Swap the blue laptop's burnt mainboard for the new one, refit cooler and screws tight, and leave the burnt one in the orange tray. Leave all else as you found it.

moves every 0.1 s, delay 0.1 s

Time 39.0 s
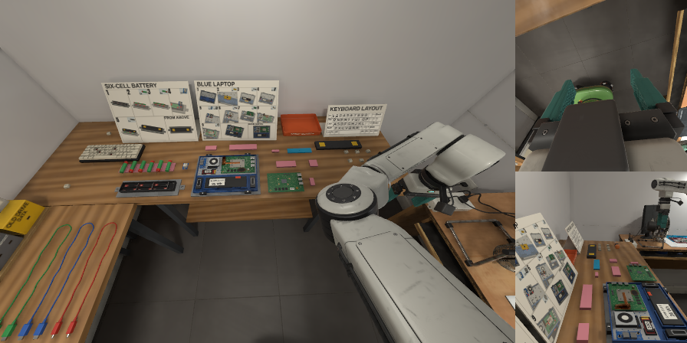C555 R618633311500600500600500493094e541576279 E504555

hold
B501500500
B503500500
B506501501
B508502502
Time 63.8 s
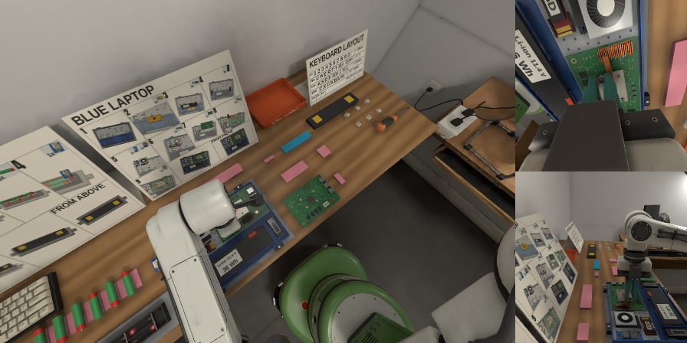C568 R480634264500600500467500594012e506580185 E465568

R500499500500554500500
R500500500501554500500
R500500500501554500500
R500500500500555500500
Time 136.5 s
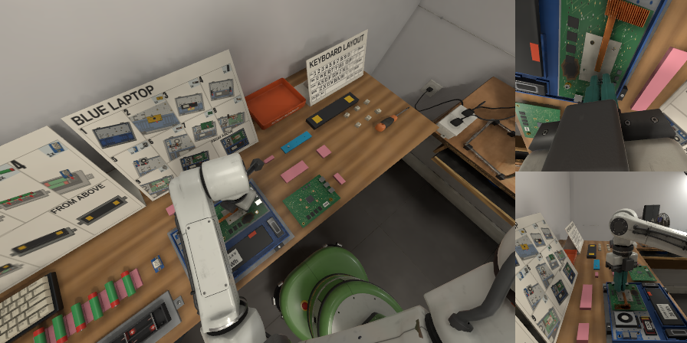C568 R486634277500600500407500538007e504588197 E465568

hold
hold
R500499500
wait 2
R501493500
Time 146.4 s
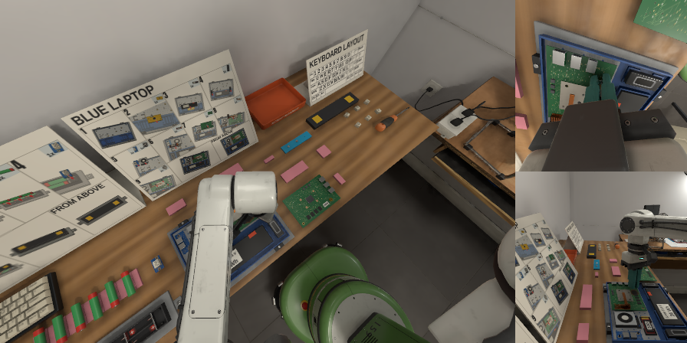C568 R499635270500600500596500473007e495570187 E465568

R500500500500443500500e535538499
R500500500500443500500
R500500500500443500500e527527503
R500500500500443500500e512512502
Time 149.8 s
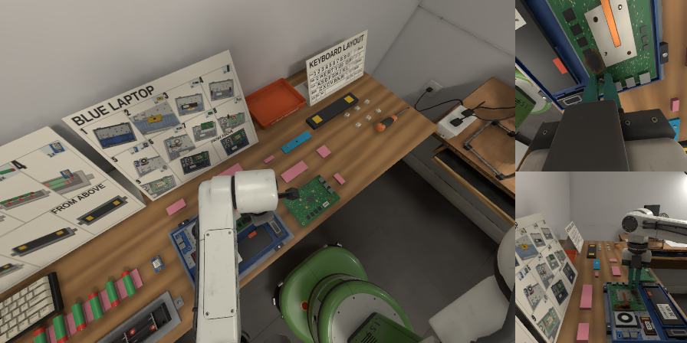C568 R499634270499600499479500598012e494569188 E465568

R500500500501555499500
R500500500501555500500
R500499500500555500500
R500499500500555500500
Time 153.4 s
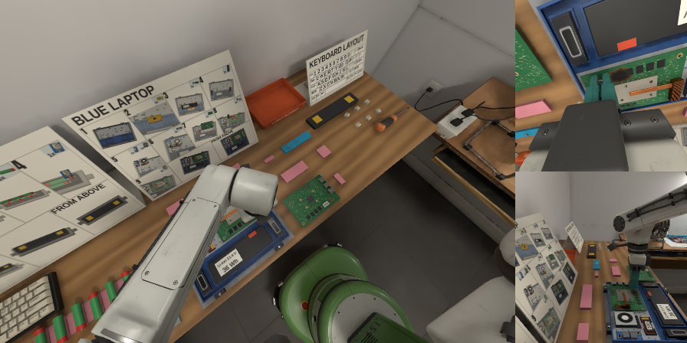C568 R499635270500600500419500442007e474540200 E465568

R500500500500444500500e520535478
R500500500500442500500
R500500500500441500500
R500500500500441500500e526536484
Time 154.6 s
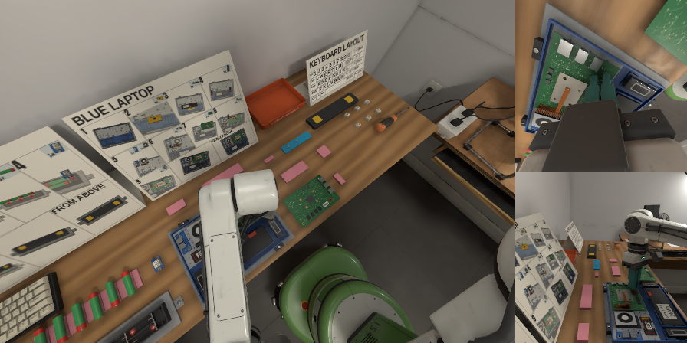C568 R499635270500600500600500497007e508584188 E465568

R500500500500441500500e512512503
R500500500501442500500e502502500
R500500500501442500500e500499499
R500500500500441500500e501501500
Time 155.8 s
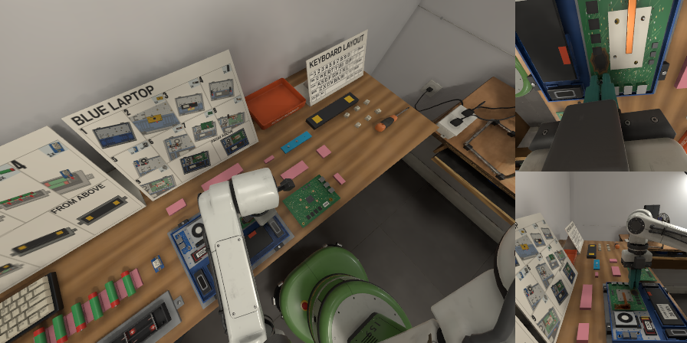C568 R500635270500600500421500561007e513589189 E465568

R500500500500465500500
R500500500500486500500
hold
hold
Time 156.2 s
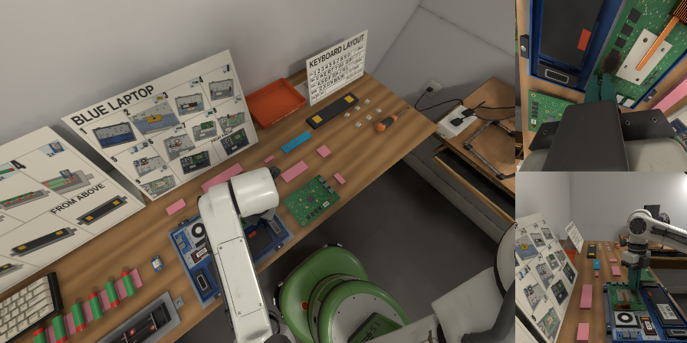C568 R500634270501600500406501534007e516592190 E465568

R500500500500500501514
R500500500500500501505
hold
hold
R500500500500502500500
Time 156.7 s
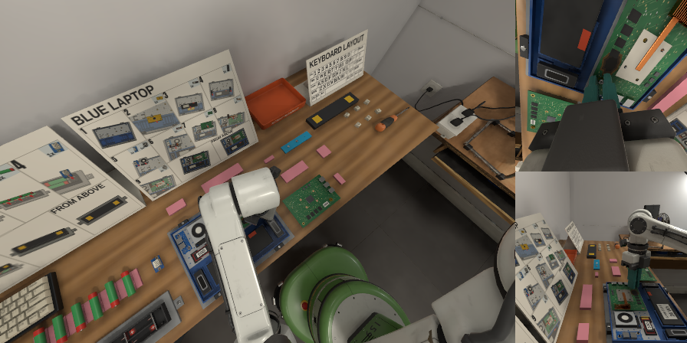C568 R499635270500600500406500533020e516592190 E465568

R501499500500512500500e488489496
R501498500500523500500e472474492
R500498500500529500500
R499498500500533499500e472473495
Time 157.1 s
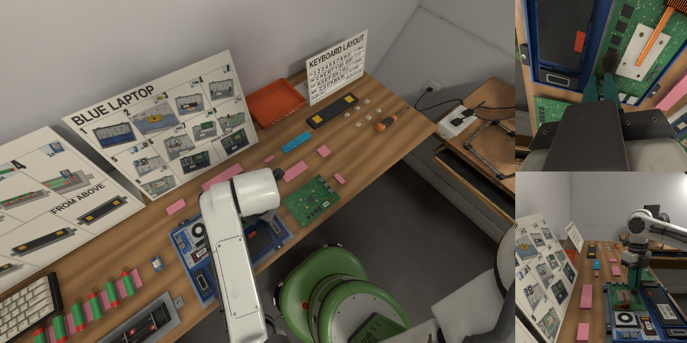C568 R500634270499600500415500553012e508584188 E465568

R500499500500542499500
R500499500500551500500
R500499500501555500500
R500499500500557500500e475470502
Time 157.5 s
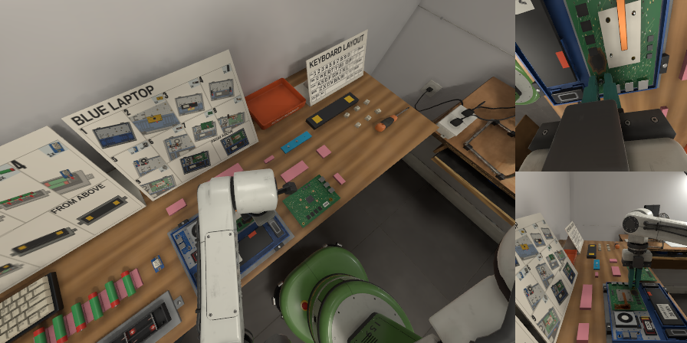C568 R500634270500600500463500593012e496571187 E465568

R500500500500557500500
R501500500500557499500
R500499499500557499500
R500499500500557500500
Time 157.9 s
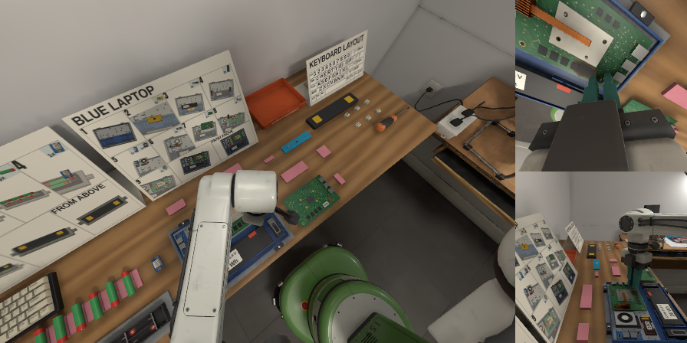C568 R500634270500600500542500591012e485558190 E465568

R500500500500557500500
R500500500500557500500
R500500500500557500500e478465519
R501499500500557500500
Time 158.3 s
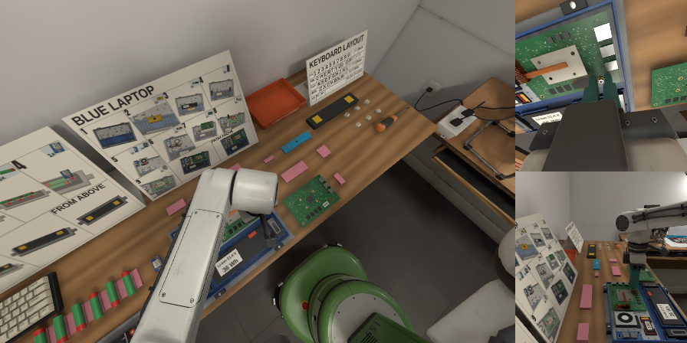C568 R499634270500600500595500531012e476545197 E465568

R500499500500557500500e491483510
R500499500500557499500e498495502
R500500500500557499500e500499500
R500500500500557500500e500500501
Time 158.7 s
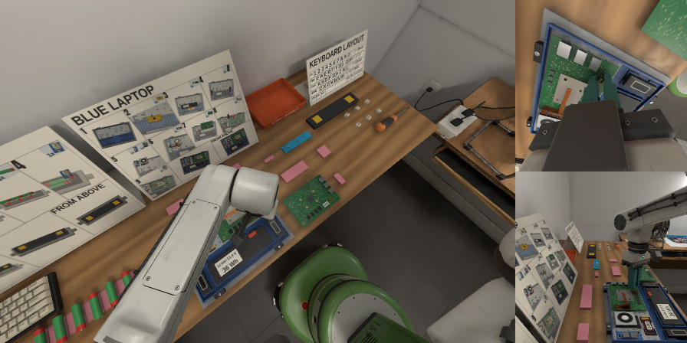C568 R500634270500600500588500452012e473539200 E465568

R500500500500557500500e502504498
R500500500500557500500e501503498
R500500500500557500500e499499501
R500499500500557500500e498496502
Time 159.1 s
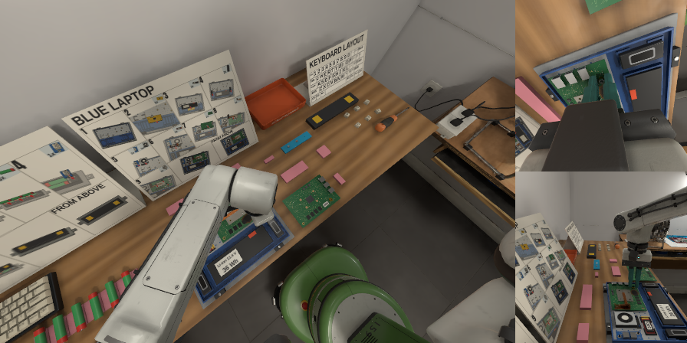C568 R499634270500600500525500403012e474540200 E465568

R500499500500557500500e499498500
R500500499500556500500e502503497
R501501500500551500500e500501500
R500501500500544500500e500501499
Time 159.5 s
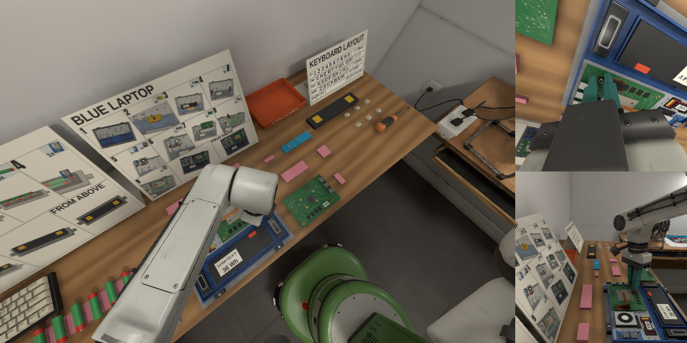C568 R500634270500600500448500414012e474540200 E465568

R500502500500537500500e498498502
R500502499500531500500e499498501
R501502500500520500500
hold
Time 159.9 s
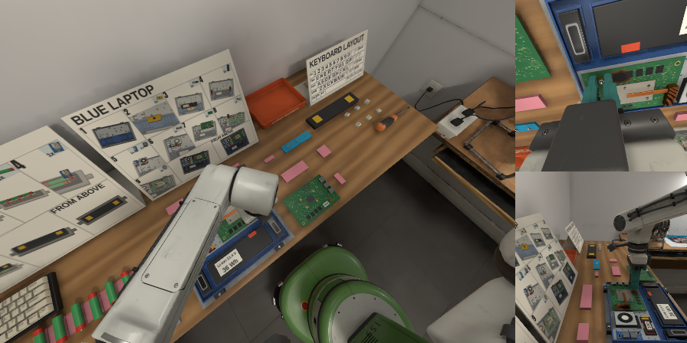C568 R500635270500600500413500450012e473539201 E465568

hold
hold
R500499500500500500488
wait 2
R500500500
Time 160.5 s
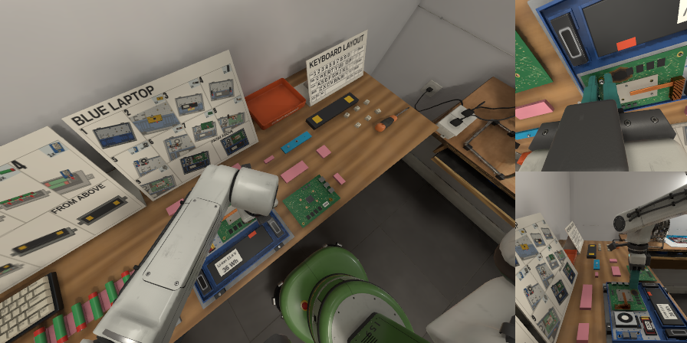C568 R500635270500600500412500453012e473539201 E465568

hold
hold
R501500500500487500500
R501500500500465500500e513524483
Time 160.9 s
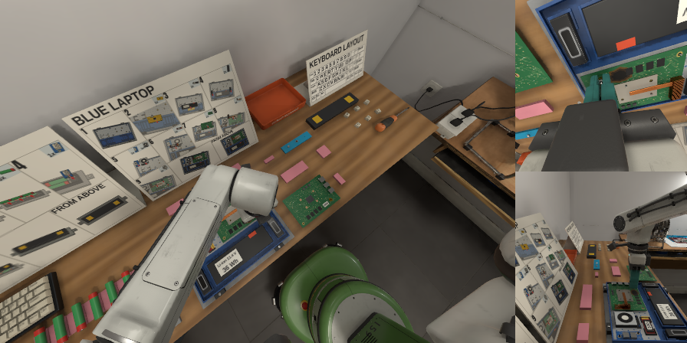C568 R499635270500600500413500451007e473540200 E465568

R501500500500448500500
R501500500500442500500
R501500500500441500500
R501500500501441500500
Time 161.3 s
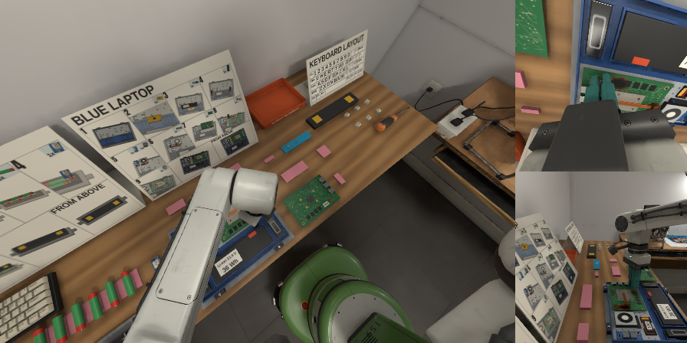C568 R499635270500600499466499406007e481553193 E465568

R500500500501441500500e529538485
R500500500500441500500
R500500500500440500500
R500500500500441500500
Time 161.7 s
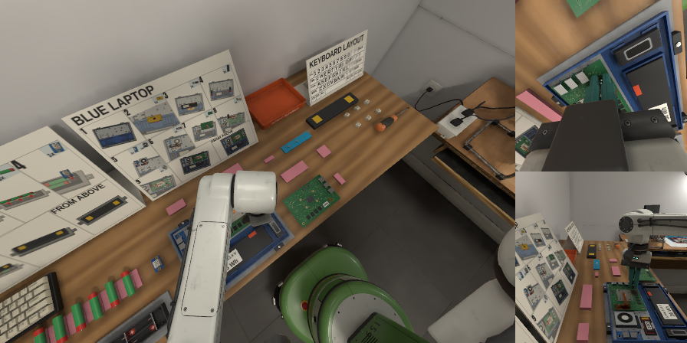C568 R499635270500600500547500412007e493568188 E465568

R500500500500441500500e535539497
R500500500500442500500
R500500500501441500500
R500500500501441500500e532531505
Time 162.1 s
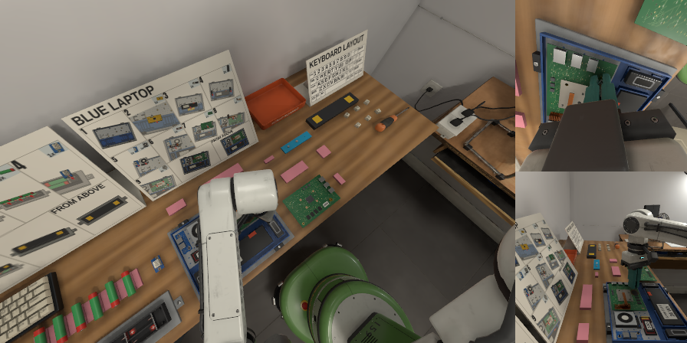C568 R499635270500600500597500476007e507583188 E465568

R500500500500442500500e515515503
R500500500500442500500e502503501
R500500500500442500500e499499500
R500500500500441500500e500500500
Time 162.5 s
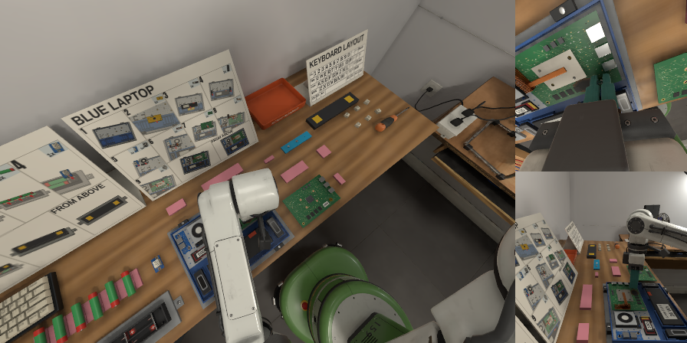C568 R500634270500600500583500556007e511587189 E465568

R500500500500441500500e501500500
R500500500500441500500e501501500
R500500500500441500500e501502500
R500500500500442500500e501502500
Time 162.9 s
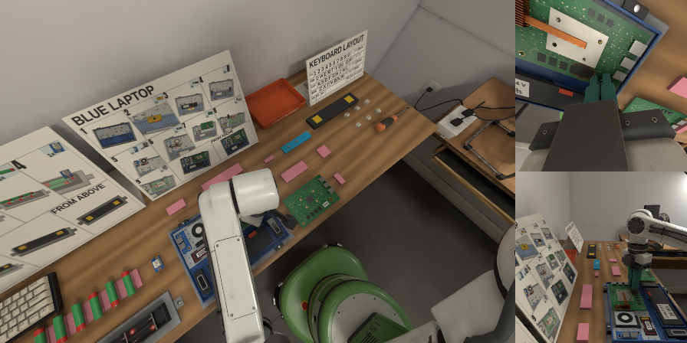C568 R500634270500600500513500599007e511588189 E465568

R500500500500442500500e502501500
R500500500500441500500e502501500
R500500500500441500500e502501500
R500500500500441500500e512510503
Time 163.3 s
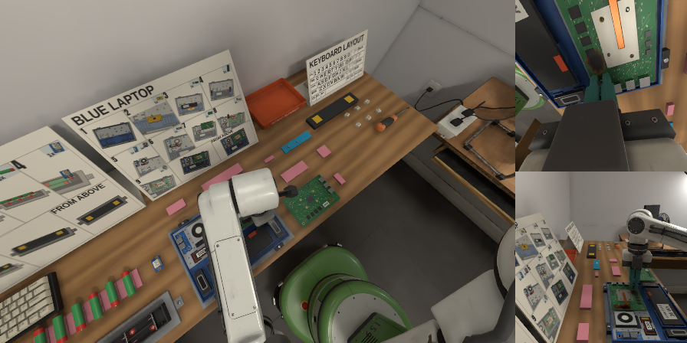C568 R500634270500600500435500576007e512588189 E465568

R500500500500454500500
R500500500500476500500
hold
hold
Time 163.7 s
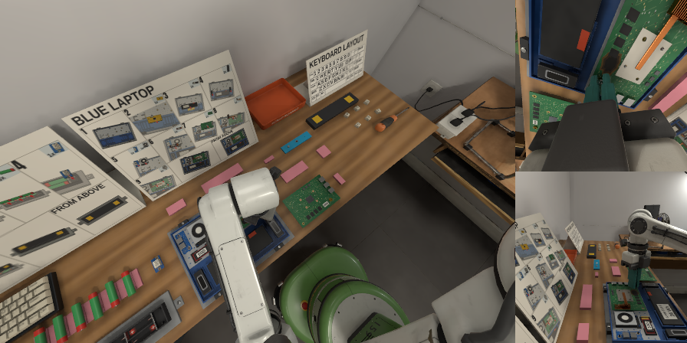C568 R500635270500600500406500534007e517593191 E465568

R500500500500500500514
R500500500500500500505
hold
hold
hold
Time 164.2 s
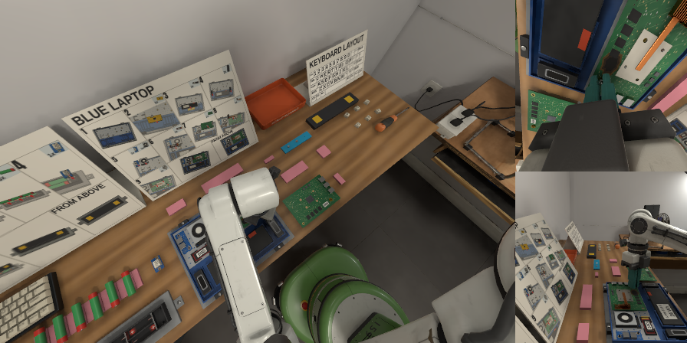C568 R499635270500600500406500533016e517593191 E465568

hold
hold
hold
R500500500500502500500e495496498
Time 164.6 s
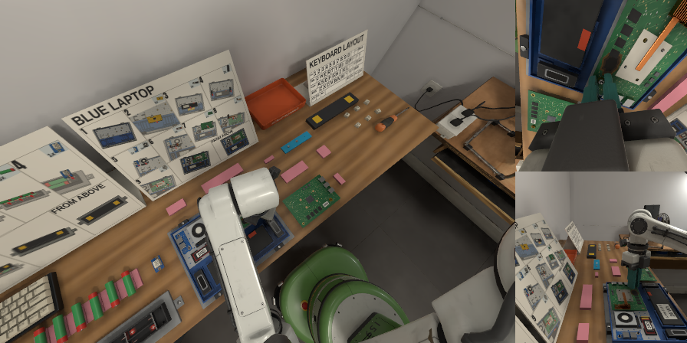C568 R499635270500600500406500534012e517593191 E465568

R500499500500513500500e478481492
R500498500500526500500e469472491
R500498500500534500500
R500498500500539500500
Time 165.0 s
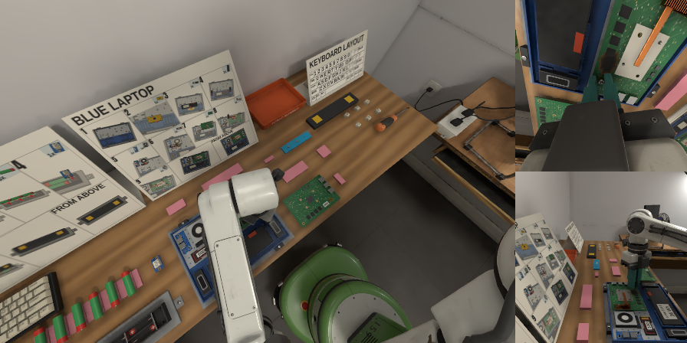C568 R499634270500600500417500555012e508584188 E465568

R500499500500546500500
R500499500500552500500
R500500500501554500500
R501500499500555499500
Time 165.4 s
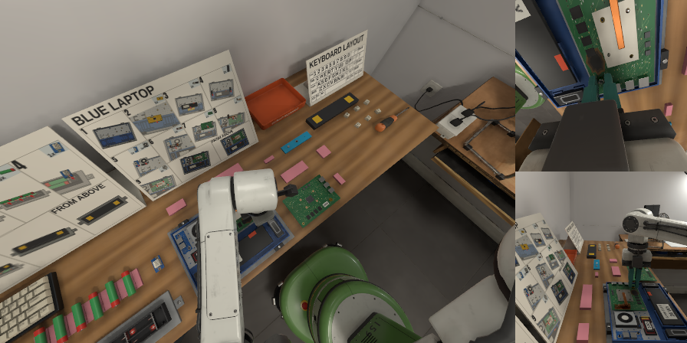C568 R499634270500600500470500595012e496572187 E465568

R500499500500555499500e476471504
R500499500500555500500
R500500500500555500500
R501500500500555500500
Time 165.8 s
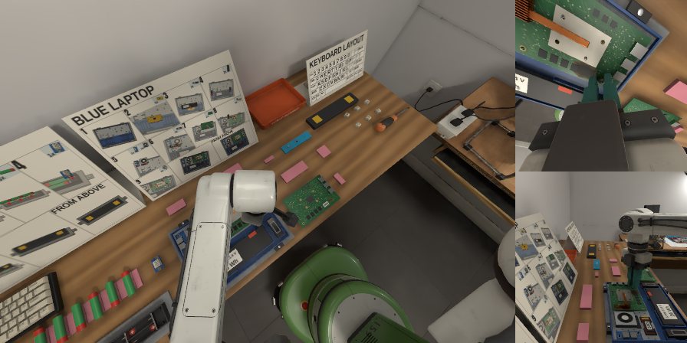C568 R499634270500600500546500589012e486559190 E465568

R500499500500555500500
R500499500500555500500e477465516
R500500500500555499500
R500500500500555499500
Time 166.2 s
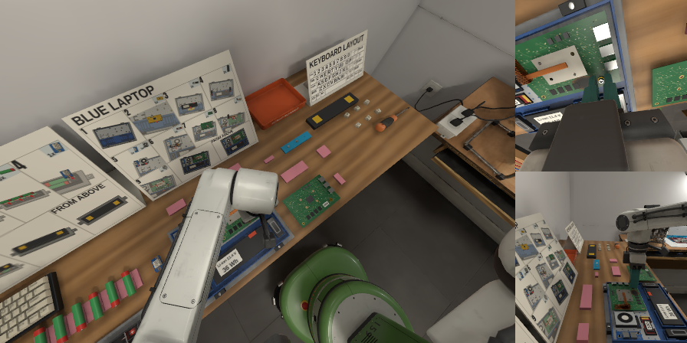C568 R499634270499600500596501530012e476545197 E465568

R500499500500555500500e489480512
R500499500500555500500e496492505
R500500500500555500500e500500499
R500500499500555500500e501501499
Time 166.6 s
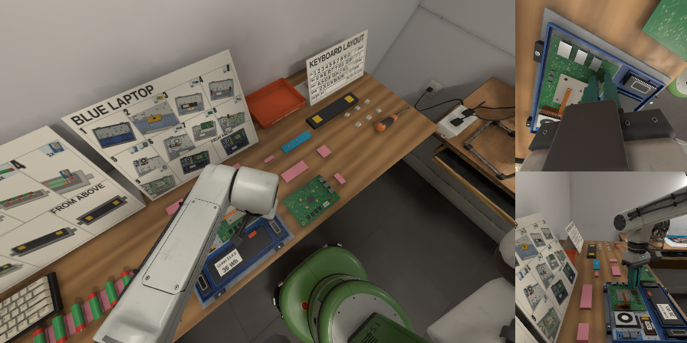C568 R499634270500600500588500453012e474540200 E465568

R500500499500555500500e500499500
R500499500500555500500e499497502
R500500500500555500500e500500501
R500500500500555500500e500500499
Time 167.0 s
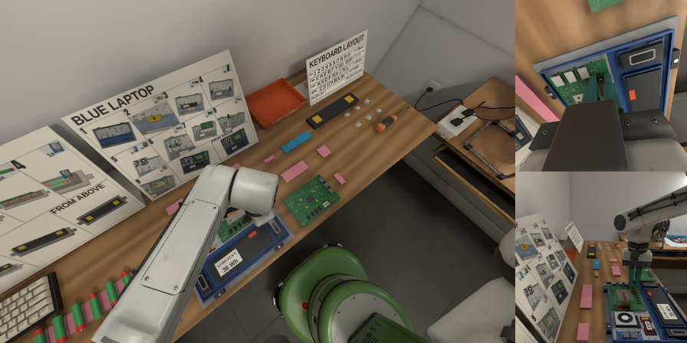C568 R499634270500600500529500404012e473539200 E465568

R500500500500555500500e499498501
R500499500500555500500e500499499
R500500500500552500500e502504497
R501501500500547500500e502505497
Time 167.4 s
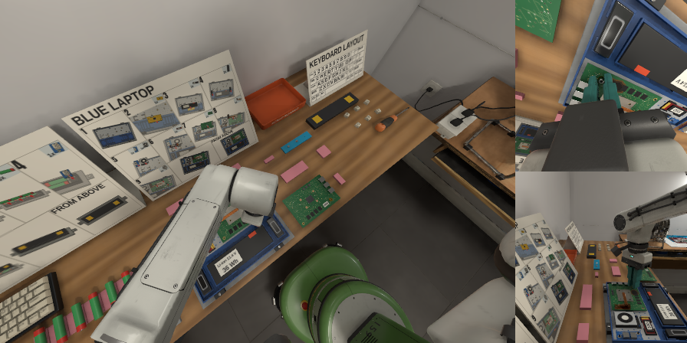C568 R499634270500600500453500412012e474540200 E465568

R501501500500542500500e500501500
R500501500500536500500
R500501500500522500500
hold
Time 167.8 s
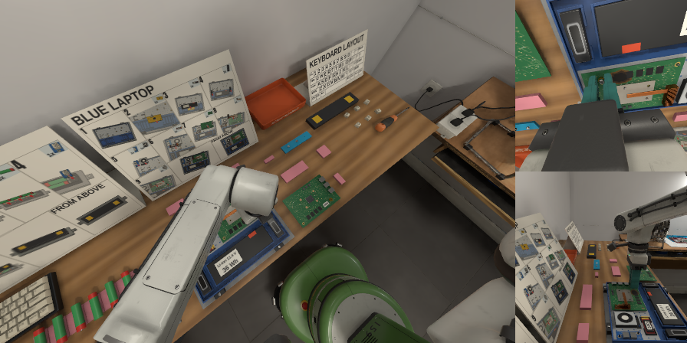C568 R499634270500600500413500450012e472538202 E465568

R500500500
R500500500500500500500
hold
R500500500500500500488
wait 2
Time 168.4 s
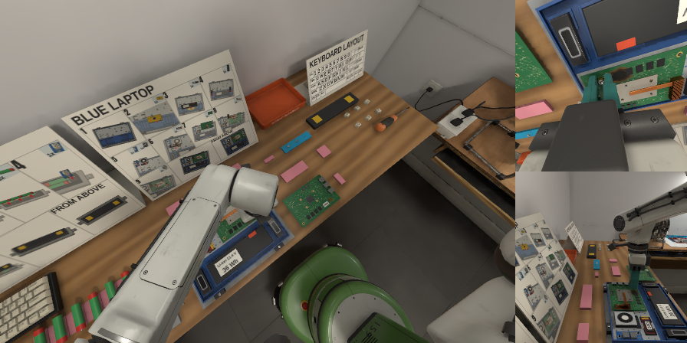C568 R499635270500600500412500453012e472538202 E465568

hold
hold
hold
R500499500500487500500e505509493
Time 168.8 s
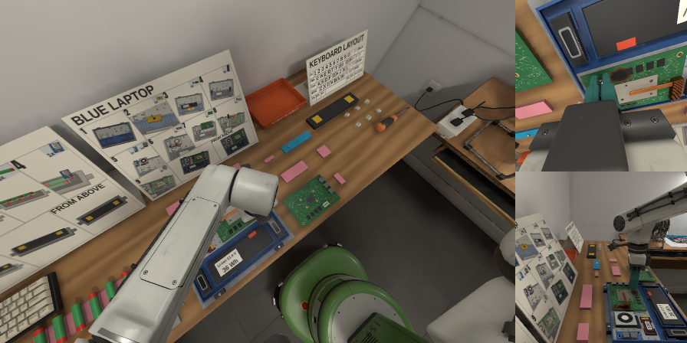C568 R499635270500600500412500453007e472538202 E465568

R500499500500465500500
R500499500500449500500
R500499500500443500500e521534479
R500500500500442500500
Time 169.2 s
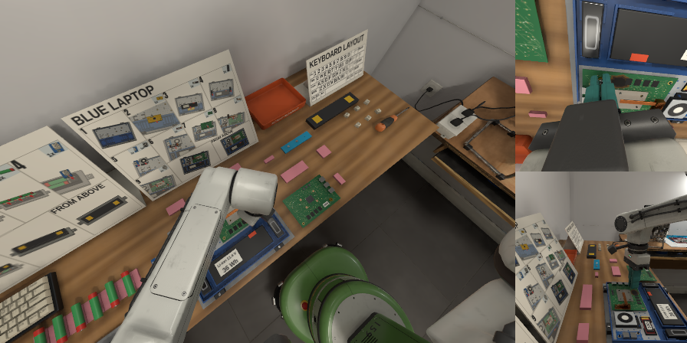C568 R499635270500600500456500410007e479549195 E465568

R500500500500441500500
R500500500500441500500
R500500500500441500500e528538487
R500500500500442500500
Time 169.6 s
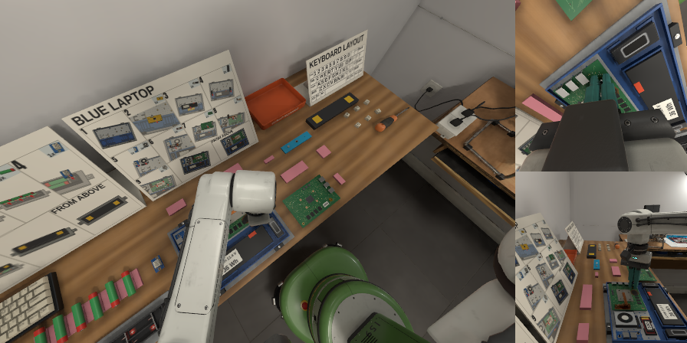C568 R499635270500600500538500408007e489563189 E465568

R500500500500442500500
R500500500500442501500e533537496
R500500500500441501500
R500500500500441500500
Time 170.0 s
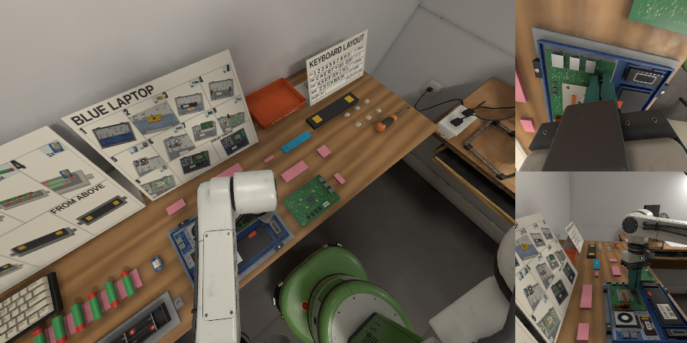C568 R499634270500600500594500466007e502578187 E465568

R500500500500442500500e531530504
R500500500500442500500e519518503
R500500500500441500500e507507501
R500500500500441500500e501502500
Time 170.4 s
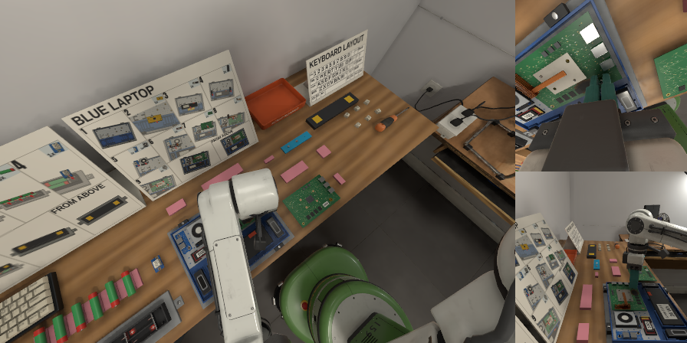C568 R500634270500600500588500547007e511587189 E465568

R500500500500442500500e501501500
R500500500500442501500e501500500
R500500500500441500500e501500500
R500500500500441500500e501501500
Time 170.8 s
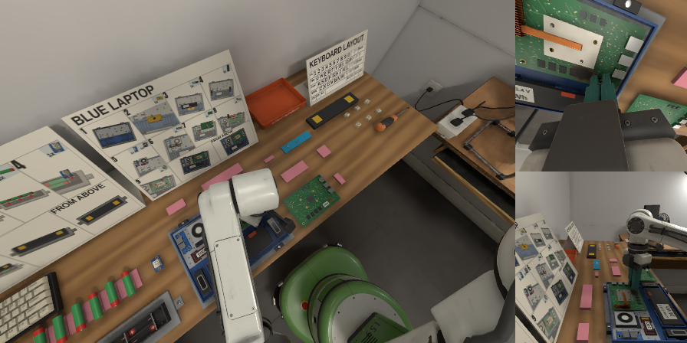C568 R500635270500600500524500597007e511587189 E465568

R500500500500441500500e501501500
R500500500500442500500e501501500
R500500500500442500500e501501500
R500500500500441500500e502501500
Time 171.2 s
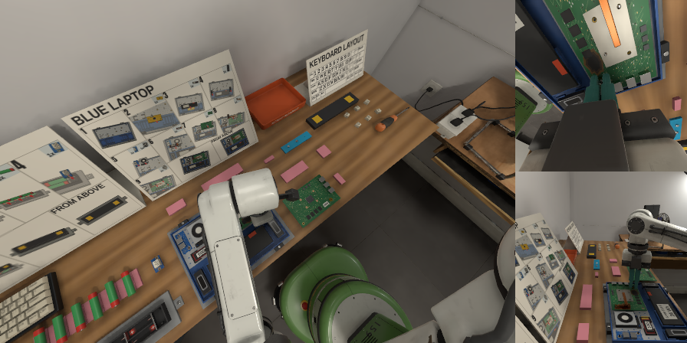C568 R500634270500600500444500583007e512588189 E465568

R500500500500441500500e508507502
R500500500500454500500
R500500500500476500500
hold
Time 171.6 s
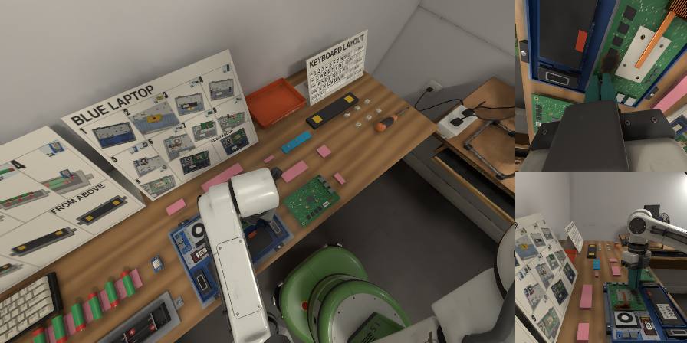C568 R500634270500600500406500534007e516591190 E465568

hold
R500500500500500500515
R500500500500500500505
hold
hold
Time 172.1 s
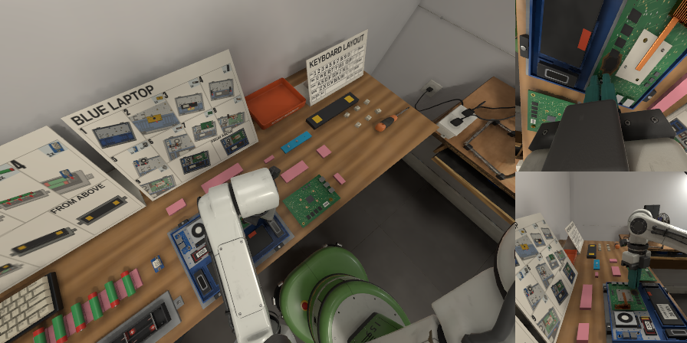C568 R500634270500600500406500533007e516592190 E465568

hold
hold
R500499500500503500500
R500499500500516500500e479481494
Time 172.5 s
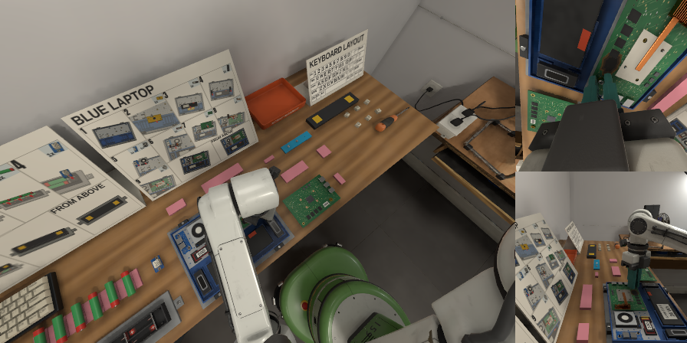C568 R499634270500600500406500535012e516591190 E465568

R500498500500531500500e464466491
R500498499500542500500
R500499500500548500500
R500499500500552500500e468466498
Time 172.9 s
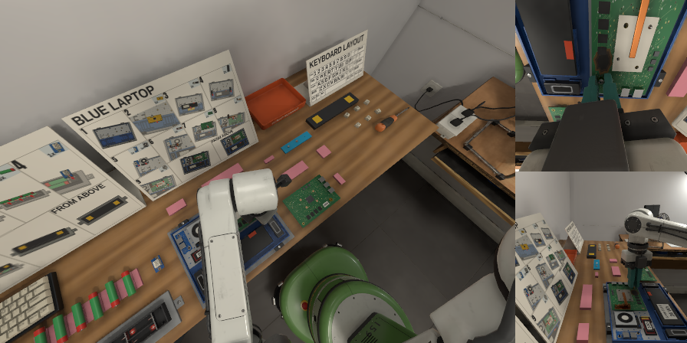C568 R500634270500600500438500578012e502578187 E465568

R500499500500555500500
R502500500500557500500e474470502
R500500500500557500500
R500499500500557499500
